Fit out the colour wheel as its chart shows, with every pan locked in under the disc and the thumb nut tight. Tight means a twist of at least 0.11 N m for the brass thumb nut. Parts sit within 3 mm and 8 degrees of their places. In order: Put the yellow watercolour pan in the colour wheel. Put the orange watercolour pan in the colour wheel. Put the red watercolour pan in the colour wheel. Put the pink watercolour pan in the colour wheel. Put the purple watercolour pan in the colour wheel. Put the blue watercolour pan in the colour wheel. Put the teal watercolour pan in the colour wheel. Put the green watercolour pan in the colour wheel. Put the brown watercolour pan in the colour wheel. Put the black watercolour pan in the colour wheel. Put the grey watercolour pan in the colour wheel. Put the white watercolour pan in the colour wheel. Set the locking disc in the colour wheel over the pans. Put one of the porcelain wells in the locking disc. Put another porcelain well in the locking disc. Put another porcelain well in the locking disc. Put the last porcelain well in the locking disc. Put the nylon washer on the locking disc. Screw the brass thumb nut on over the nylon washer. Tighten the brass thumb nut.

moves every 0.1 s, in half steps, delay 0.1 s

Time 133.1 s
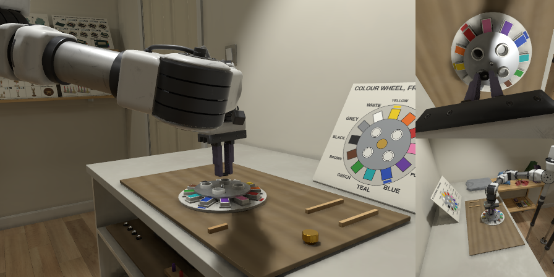C509 R508554450501600500417501444020e494503361

R497508488499504502500
hold
R500500500
hold
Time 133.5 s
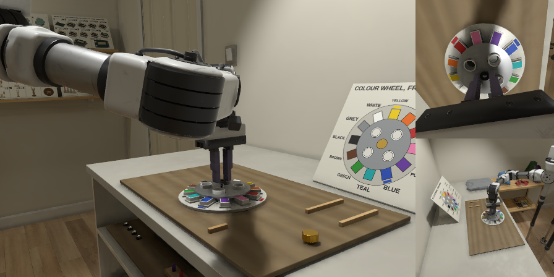C509 R507556446500600500414500449020e492504358

R500502500
R500504500
R500506500
R500508500
R500510500
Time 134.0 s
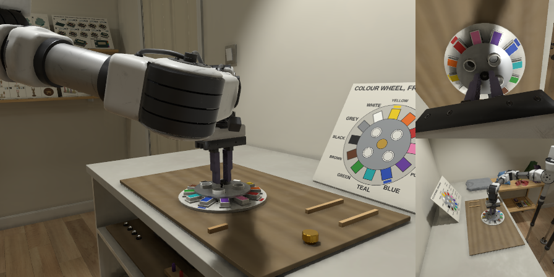C509 R507557446500600500414500449020e492505358

R500512500
R500512500
R500512500
hold
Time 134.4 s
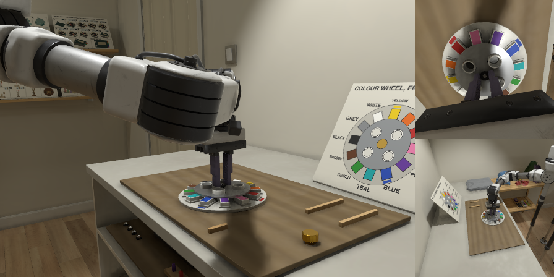C509 R507559446500600500414500449020e491506358

hold
R500500500
hold
hold
R500500500500500500515
R500500500500500500506
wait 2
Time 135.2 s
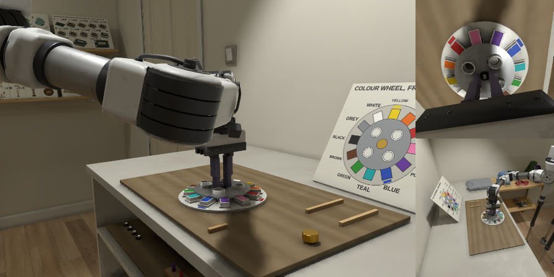C509 R507560446500600500414500449020e491506358

hold
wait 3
R500480500
R502464496500496500500
R510468483500474500500e500474485
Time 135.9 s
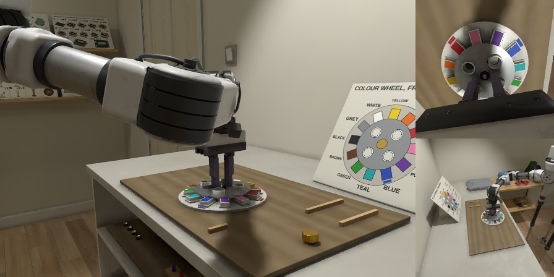C509 R507559446500600500414500449026e491506358

R518486466500450500511e492474470
R527498451500428500500e484474458
R531500444500414500500e480476453
R533500438500408500500e478474452
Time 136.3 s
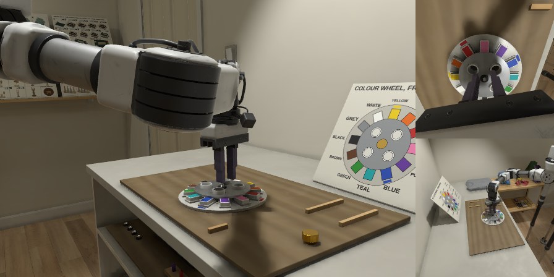C509 R510555440500600500433500426026e490501353

R533500438500406500500e477474454
R533500438500406500500
R533500438500406500500
R533500438498406499500
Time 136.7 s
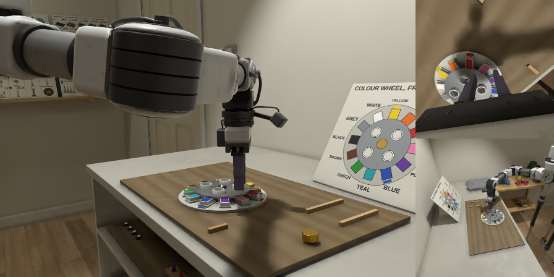C509 R516555428500600500491500400037e485496343

R535500439498406499500e479474468
R532500440500406500500e478474468
R533500438500406500500e477478469
R533500438500406500500e476486471
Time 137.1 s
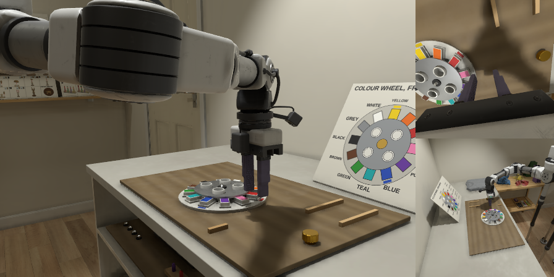C509 R523555416500600500553500415037e481492336

R535500439498406499500e479484475
R533500438498406499500e480486477
R533500438500406500500e482486481
R533500438500406500500e481488480
